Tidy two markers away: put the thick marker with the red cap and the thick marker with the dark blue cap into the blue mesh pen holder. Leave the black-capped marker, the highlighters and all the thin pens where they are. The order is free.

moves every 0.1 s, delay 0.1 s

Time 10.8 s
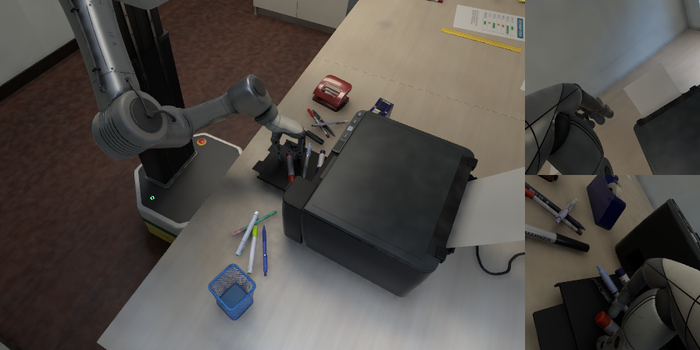C552 R522693422503597476600499509015t515528634i516571636m507547580r489543571e440612370 L563565421496600501413496549104t509510633i525388635m506387635r489387631e554527520

R499500501t500503500i500498500
R497500501t501506500i500495500e503497500
R496500501
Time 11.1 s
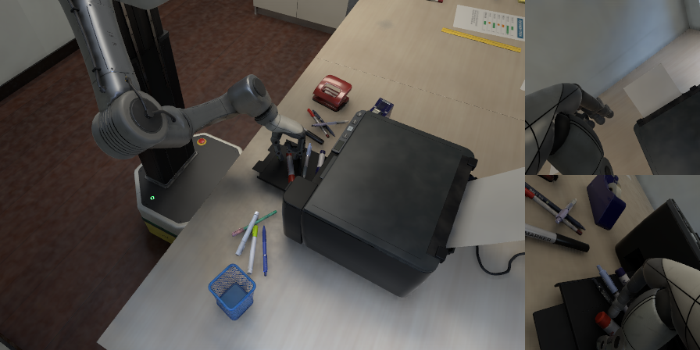C552 R522693422503597476600500509013t515530634i516571636m507547580r489543571e440612370 L563565421496600501413496549104t509510633i525388635m506387635r489387631e554527520

R495500501t501505500i501493500
R494500501t501505500i501494500
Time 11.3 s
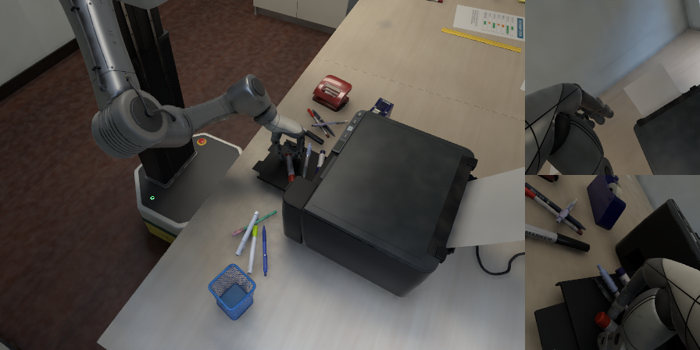C552 R521693422503597476600499509007t516534634i516567636m507547580r489543571e440611369 L563565421496600501413496549104t509510633i525388635m506387635r489387631e554527520

R495500500t501504500i501493500
Rt500501500i500497499
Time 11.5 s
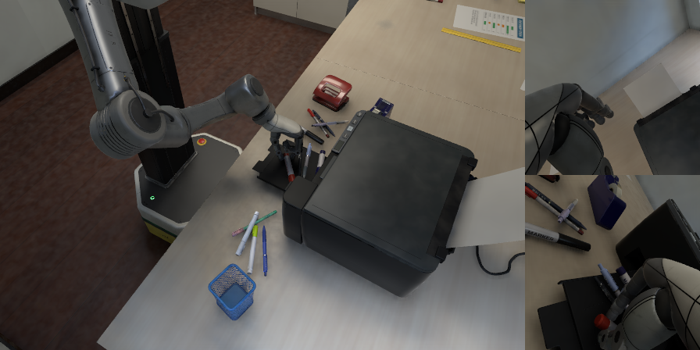C552 R520693422503597477600499509004t516536635i517566636m507547580r489543571e440612369 L563565421496600501413496549104t509510633i525388635m506387635r489387631e554527520

Rt500504498i501493497r500500499
Rt501509497i502489496m500500497r500500497
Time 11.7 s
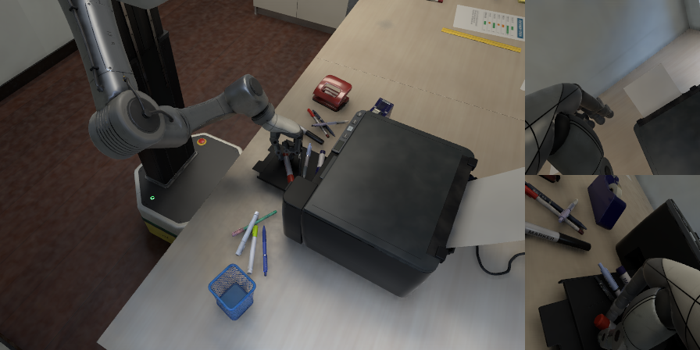C552 R520693422503597477600499509004t516536635i517565636m507547580r489543571e439612369 L563565421496600501413496549104t509510633i525388635m506387635r489387631e554527520

Rt501512496i502487496
Rt501512496m500500496r500500497
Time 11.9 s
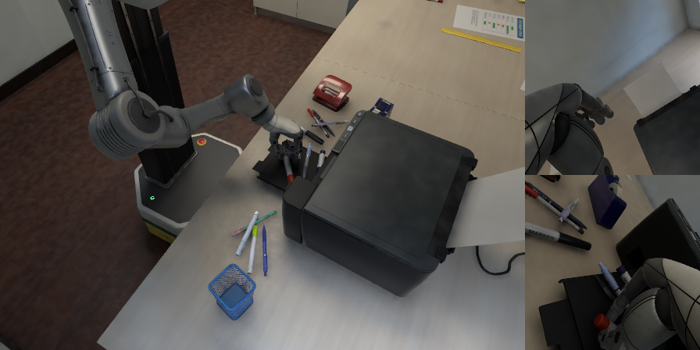C552 R520693422502597477600500509003t516536634i517564635m507547578r489543569e439612369 L563565421496600501413496549104t509510633i525388635m506387635r489387631e554527520

R498498501t501512497i502489497m500500497r500500497
R498488501t501512497m500500497r500500497
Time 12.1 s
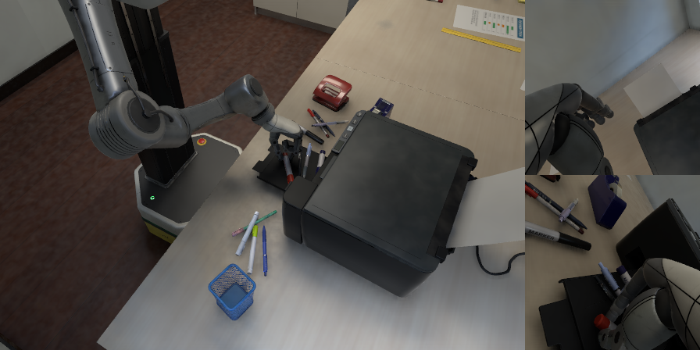C552 R520693422502597477600500509003t516536634i517564636m507547576r489543567e439611369 L563565421496600501413496549104t509510633i525388635m506387635r489387631e554527520

R499477500500501500500t501510497i502490497m500500497r500501497
R496468498501502499500t501506498i501494498m500500497r500501497
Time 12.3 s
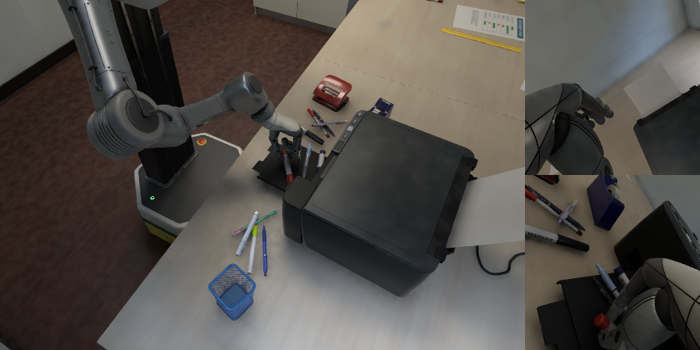C552 R520690422502597477600500509003t516537634i517564636m507547574r489543566e439611368 L563565421496600501413496549104t509510633i525388635m506387635r489387631e554527520

R492465496503504498500t500505498i500495498m500500497e491481486
R489467490506507495500i500494498m500501498r500501499e481482484
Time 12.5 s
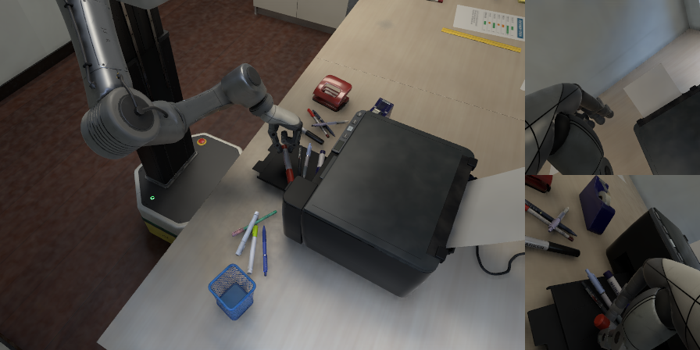C552 R518682421503597478600498507003t516536634i517564636m507547572r489544564e438608366 L563565421496600501413496549104t509510633i525388635m506387635r489387631e554527520

R486472486509508494500t501507498i501493498
R485477483509508494500t501509498i501492498m500500499r500501499
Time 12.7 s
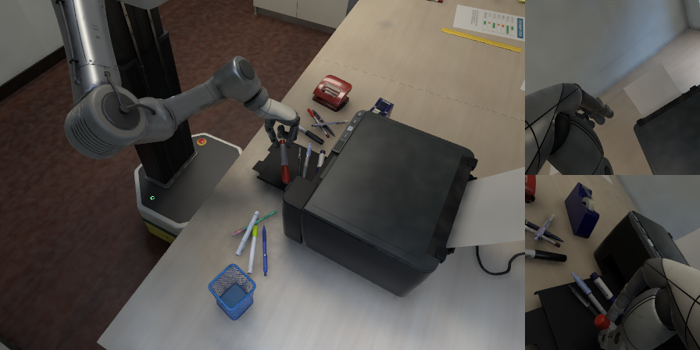C552 R515674417507599485600493499004t516536634i517564636m507548571r489545563e430602361 L563565421496600501413496549104t509510633i525388635m506387635r489387631e554527520

R486481483507508494500t501510497i501491497m500500498r500501498 L499499501
R491489489504505496500t501511497i502489496r500501498
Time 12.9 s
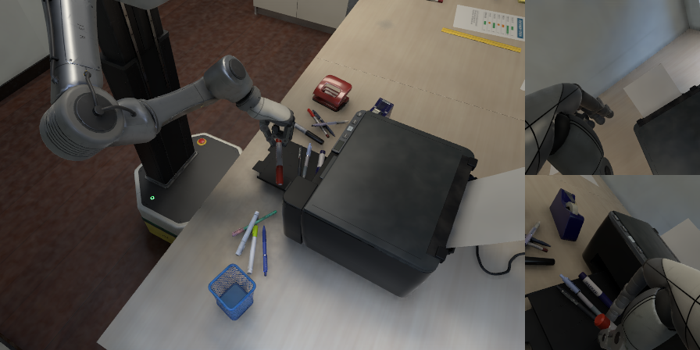C552 R513670414510599490599490494003t516536634i517564636m507548571r489545562e426601360 L563565421496600501413496549104t509510633i525388635m506387635r489387631e554527520

Rt501511497i502488496m500501498
Rt501510497i502490497
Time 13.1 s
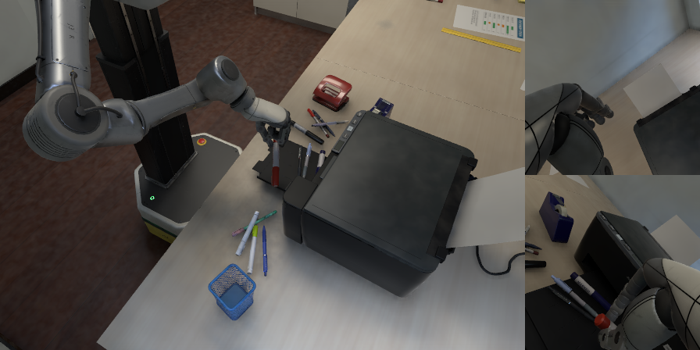C552 R512669412512599492599487491003t516537634i517564635m507548569r489546561e421599358 L563565420496600501413496549104t509510633i525388635m506387635r489387631e554527520

Rt501506498i501494498
Rt501505499i501495499m500499501r500500501
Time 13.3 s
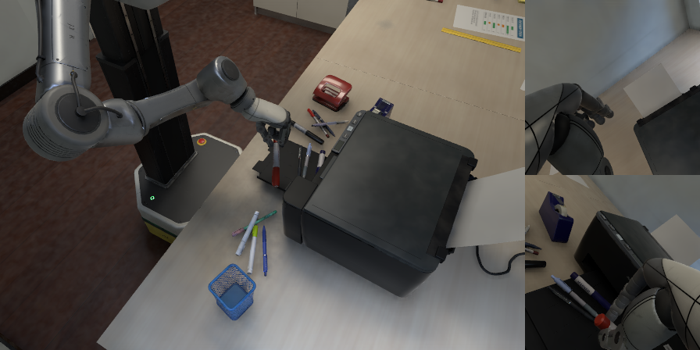C552 R512669412512599492599488491004t516536634i517564636m507549568r489546561e421600358 L563565421496600501413496549104t509510633i525388635m506387635r489387631e554527520

Rm500499502r500499502
R498499502m500499503
